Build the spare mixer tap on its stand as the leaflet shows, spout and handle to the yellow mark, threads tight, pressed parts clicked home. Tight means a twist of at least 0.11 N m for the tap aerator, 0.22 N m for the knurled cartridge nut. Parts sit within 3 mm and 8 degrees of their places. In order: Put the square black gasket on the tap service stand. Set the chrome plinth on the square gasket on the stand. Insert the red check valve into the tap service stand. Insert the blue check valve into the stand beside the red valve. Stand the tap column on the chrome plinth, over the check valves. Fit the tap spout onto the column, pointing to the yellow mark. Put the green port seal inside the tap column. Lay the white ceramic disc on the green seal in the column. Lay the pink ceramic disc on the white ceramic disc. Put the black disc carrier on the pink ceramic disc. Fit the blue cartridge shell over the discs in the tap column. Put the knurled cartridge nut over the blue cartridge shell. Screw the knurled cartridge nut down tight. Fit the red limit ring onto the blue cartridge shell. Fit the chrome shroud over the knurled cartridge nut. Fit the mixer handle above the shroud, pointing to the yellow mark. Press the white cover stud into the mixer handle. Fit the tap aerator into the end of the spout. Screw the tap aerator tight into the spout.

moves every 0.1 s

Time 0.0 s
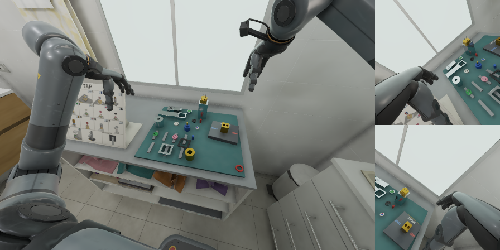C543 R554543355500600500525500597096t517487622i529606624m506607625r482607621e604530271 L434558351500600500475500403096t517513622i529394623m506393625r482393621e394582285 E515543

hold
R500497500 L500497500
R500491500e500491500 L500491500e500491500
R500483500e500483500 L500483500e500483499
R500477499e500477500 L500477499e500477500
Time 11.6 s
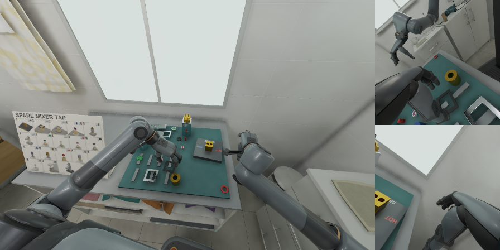C543 R563618340512594531534467588096t517487622i529606623m506607625r482607621e604600234 L475627326499600500402499520063t517493624i527414625m506413625r487460567e399601267 E515543

L501514503
L501520502500499500500
L501522501
L500518501
L500513500
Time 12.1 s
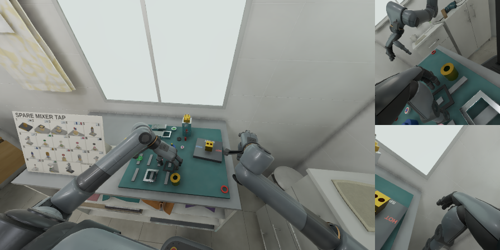C543 R563618340512594531534467588096t517487622i529606623m506607625r482607621e604600234 L475637327499600500402499519063t517493624i527414625m506413625r487460567e400603265 E515543

L500507500
hold
hold
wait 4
Lt500497500i500505500m500505500
hold
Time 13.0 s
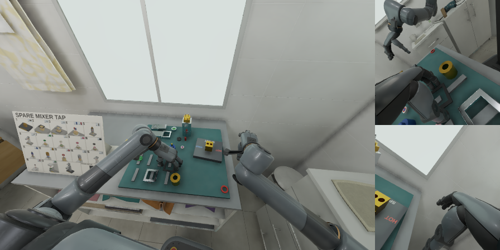C543 R563618340512594531534467588096t517487622i529606623m506607625r482607621e604600234 L475638327499600500402499519059t517492624i527416625m506416625r487460567e400603265 E515543

Li500505500m500505500
Lt500497500i500505500m500505500
Lt500497500i500505500m500505500
Lt500502500i500505500m500505500
Lt500498500i500501500m500501500r500500499
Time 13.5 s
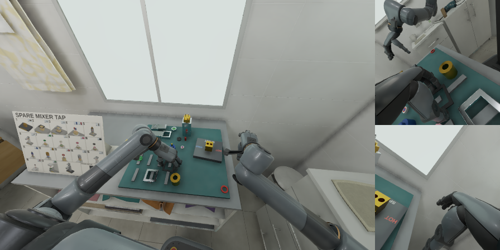C543 R563618340512594531534467588096t517487622i529606623m506607625r482607621e604600234 L475638327499600500402499519054t517492624i526422625m506422625r487460567e400603265 E515543

Lt500493499i500501499m500501499r500500497
Lt501487499i500502500m500502499
Li500503500r500500497
Lt500489499i499507500m500507499r500500497
L500496500r500500497
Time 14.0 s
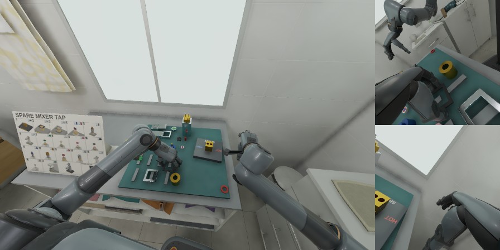C543 R563618340512594531534467588096t517487622i529606623m506607625r482607621e604600234 L475638327499600500402499519051t517489624i527421625m506421624r487460563e400603265 E515543

L500490500r500500497
L504484502r500500497
L510479505
L522477511t501489499r500499497
L535479517
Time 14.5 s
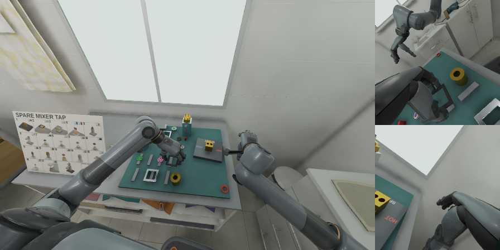C543 R563618340512594531534467588096t517487622i529606623m506607625r482607621e605600234 L482628330499600500402499519051t516489623i526421625m506421625r487459558e403602271 E515543

L544481522500501500500
L549482524r500499499
L550482524
L550482524501501499500
L549483524
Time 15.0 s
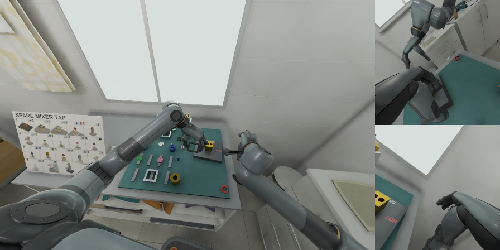C543 R563618340512594531534467588096t517487622i529606623m506607625r482607621e604600234 L509619343499600500402499521051t516489623i526422625m506421625r487458557e422599293 E515543

L550485525
L545493522500501500500
L536507517
L523517512
L509521506
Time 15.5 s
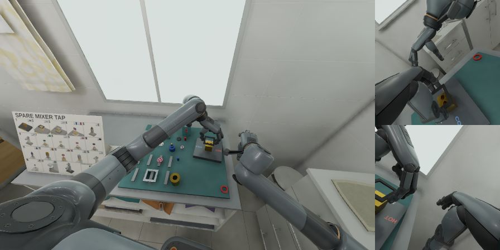C543 R563618339512594531534467588096t517487622i529606623m506607625r482607621e604600234 L527620352499600499402499522051t516489623i526422625m506421625r487458557e440594305 E515543

L501516501501500499500
L499508499t502488499r500499499
hold
hold
hold
hold
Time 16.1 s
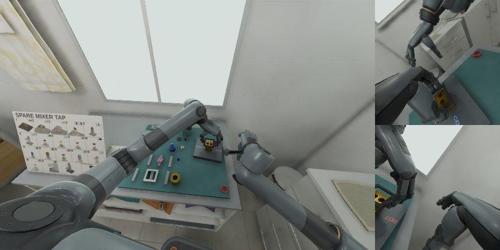C543 R563618340512594531534467588096t517487622i529606623m506607625r482607621e604600234 L527624353500600500402500522051t517489623i526421625m506421625r486457556e440595304 E515543

L500501500499500499500
L501502500
L502503500499501499500
L501502499
L500501500
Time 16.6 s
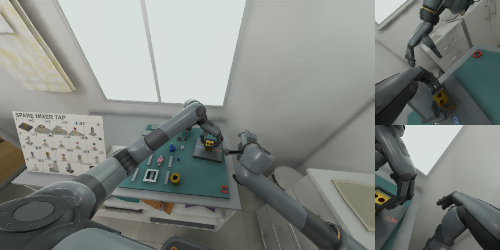C543 R563618339512594531534467588096t517487622i529606623m506607625r482607621e604600233 L528625352501600499403501523051t517489623i526421625m506421625r486457556e441595303 E515543

hold
hold
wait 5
L500500499499500501500
L500502499
L500504500
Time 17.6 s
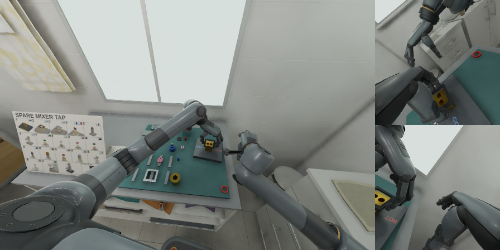C543 R563618340512594531534467588096t517487622i529606623m506607625r482607621e604600234 L528625352500600498403501523051t517489623i526421625m506421625r486457556e441595304 E515543

L500505500
L500505500t500489500
L500506500
L500506500
L500506500
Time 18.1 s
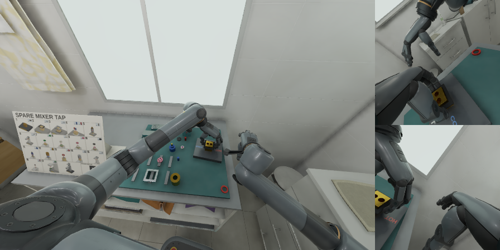C543 R563618340512594531534467588096t517487622i529606623m506607625r482607621e604600234 L528628352500600498403501523051t517490624i526422625m506422625r486457556e442596303 E515543

L499506500
L499505499
L500505500
L500505500
L500506500
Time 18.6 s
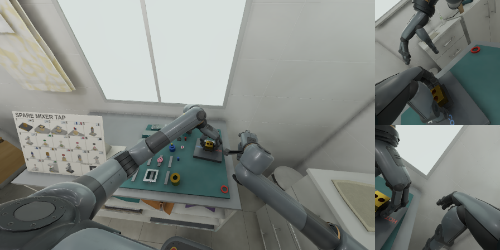C543 R563618340512594531534467588096t517487622i529606623m506607625r482607621e604600234 L528632352500600498403501523051t517490624i526422625m506422625r486457556e441597302 E515543

L500506500
L500506500
L500504499
hold
L500500500
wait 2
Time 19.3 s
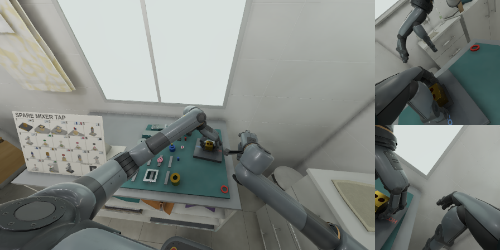C543 R563618340512594531534467588096t517487622i529606623m506607625r482607621e604600234 L528634352500600498403501523051t517490624i526422625m506422625r486457556e442597302 E515543

Lt500494500i500503500m500503500
L500499500t501500500i500501500m500501500
Lt500501500i500499500m500499500
L500499500t500502500i500498500m500498500
Lt500502500i500497500m500497500
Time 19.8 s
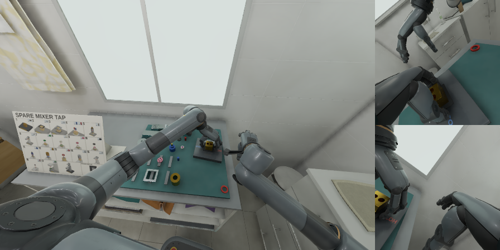C543 R563618340512594531534467588096t517487622i529606623m506607625r482607621e604600234 L528633352500600498403501523055t517492624i527420625m506420625r486457556e442597302 E515543

Lt500502500i500497500m500497500
Lt500506500i501491500m500492500r500502504
L500498500t500503500r500503506
L500491500m500494500r500502507
L498481499r500501506
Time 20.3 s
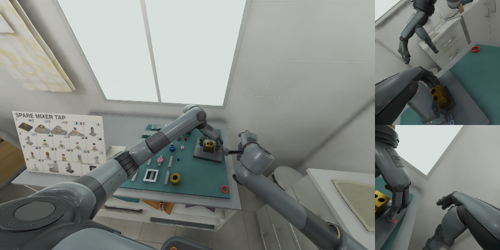C543 R563618339512594531534467588096t517487622i529606623m506607625r482607621e604600233 L528631352500600498403501523068t517496624i527411625m506411625r487460563e442597302 E515543

L491472494500499500500r500500505
L480468489500498500500e482502495
L463479481500497500500
L448493474500497500500
L441502470500497500500
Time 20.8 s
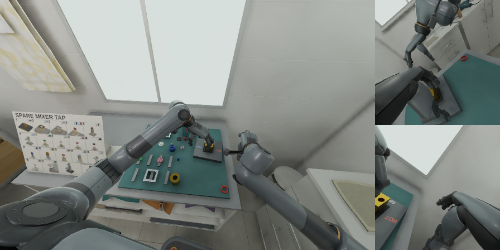C543 R563618340512594531534467588096t517487622i529606623m506607625r482607621e604600233 L510621343501600499402501518068t517496624i527411625m506411625r487460566e427600296 E515543

L441505469500497501500
L442506469500497501500
L442506470499497501500
L442506469499497501500e460499449
L441506469500497501500e464497444
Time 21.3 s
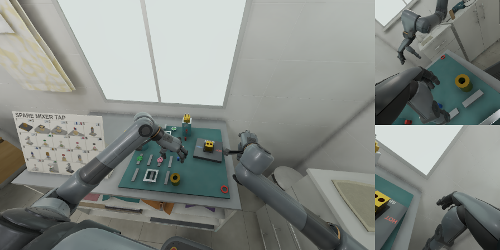C543 R563618339512594531534467588096t517487622i529606623m506607625r482607621e604600233 L478623327500600500401500512068t517496624i527411625m506411625r487460567e402602271 E515543

L441506470500497501500e469493442
L445506471499497501500
L457509477499498501500
L471510485499499501500
L485507493
